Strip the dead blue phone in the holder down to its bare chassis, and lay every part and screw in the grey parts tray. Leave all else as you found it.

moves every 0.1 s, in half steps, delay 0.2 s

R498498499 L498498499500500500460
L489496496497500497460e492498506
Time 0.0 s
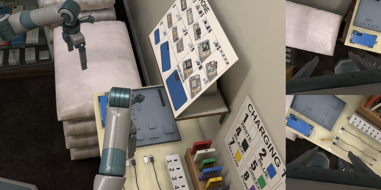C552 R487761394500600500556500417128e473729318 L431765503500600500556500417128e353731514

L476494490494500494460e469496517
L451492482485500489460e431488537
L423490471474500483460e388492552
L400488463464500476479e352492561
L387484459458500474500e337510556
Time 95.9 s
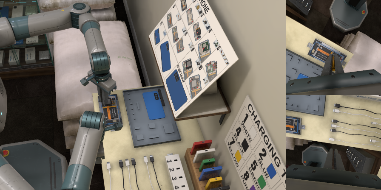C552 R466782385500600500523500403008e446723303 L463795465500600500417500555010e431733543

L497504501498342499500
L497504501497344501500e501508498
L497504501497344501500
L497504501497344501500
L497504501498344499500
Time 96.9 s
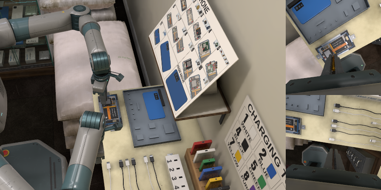C552 R466782385500600500523500403008e446724303 L463795466501600500493500400010e430737543

L497502501500342500500e499514497
L496502501500342500500
L496502501500344500500
L496502501498352499500
L496502501498390499500
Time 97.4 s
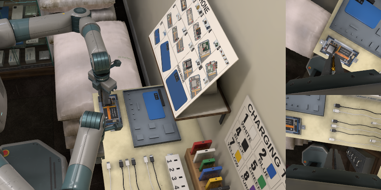C552 R466782385500600500523500403008e446723303 L463795466500600500583500444010e430739543

hold
L497498501500472500500
hold
hold
hold
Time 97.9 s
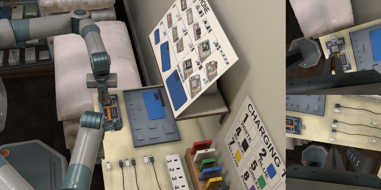C552 R466782385500600500523500403008e446723303 L463795465500600500600500509010e430742543

L497496503
L497494503501508498500
L497494503501546498500e502486501
L499494502500588500500
L499496502500622500500
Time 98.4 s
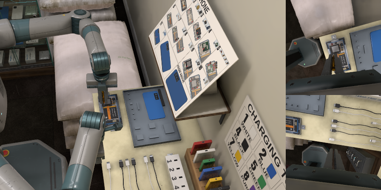C552 R466782385500600500523500403008e446723303 L463795466500600500600500508010e430742542

L499498502500636500500
L497500501500642500500
L497498501500646500500
L497498501500646500500
L500498500500646500500e503484499
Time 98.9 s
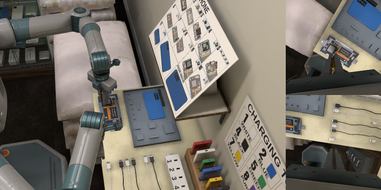C552 R466782385500600500523500403008e446723303 L463795466500600500574500433010e430739543

L498500499500646500500
L497498501500648500500
L497500501500648500500
L497498501500648500500
L498498499500646500500
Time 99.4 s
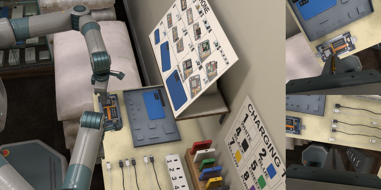C552 R466782385500600500523500403008e446723303 L463795465500600500484500401010e430737543

L498498499501646498500
L498498499501646498500
L497498501501648498500e499488502
L497498501500648500500
L497498501500648500500
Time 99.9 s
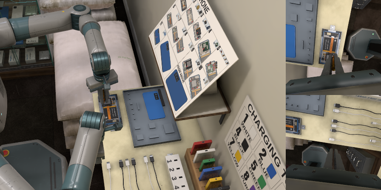C552 R466782385500600500523500403008e446723303 L463795465500600500408500460010e430736543

L497500501500646500500
L497498501500646500500
L497498501500646500500
L496498501500640500500
L496502501500604500500
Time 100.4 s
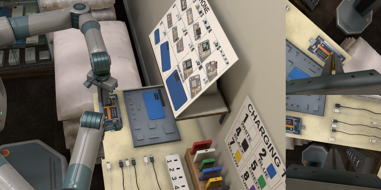C552 R466782385500600500523500403008e446723302 L463795465500600500417500555010e430734543

L495504503498554499500
L497504503498482499500
L497502503498422499500e500502500
L497500501500382500500
L497500501500362500500
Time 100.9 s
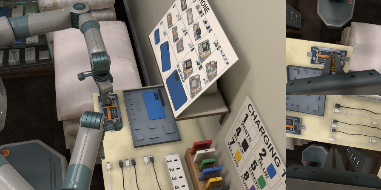C552 R466782385500600500523500403008e446723302 L463795465500600500448500586010e430734544

L498500499500356500500
L498500499500354500500
L498500499499354502500
L498500499499354502500
L500500500499354502500e501508498
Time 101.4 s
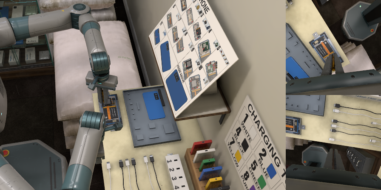C552 R466782385500600500523500403008e446723303 L463795465501600500402501520010e430734544

L500500500500354500500
L497502501498352499500
L497502501498352499500
L497502501498352499500
L497502501497354501500
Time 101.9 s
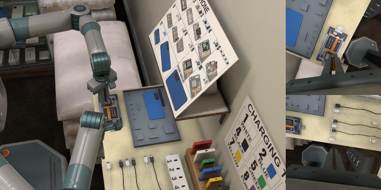C552 R466782385500600500523500403008e446723303 L463795465501600501437501422010e431736543

L497502501497354501500e497514501
L496502501498354499500
L496500499498354499500
L496500499498354499500
L496500499498354499500
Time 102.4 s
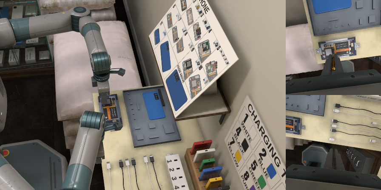C552 R466782385500600500523500403008e446723303 L463795466500600501521501402010e430738543

L498500499496352499500e498512499
L499500497496352499500
L501500498499360497500
L500500500499398497500
L500500500499440497500
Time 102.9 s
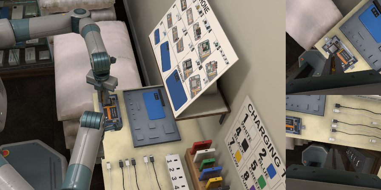C552 R466782385500600500523500403008e446723303 L463795466499600500596501474010e430740543

hold
hold
hold
hold
hold
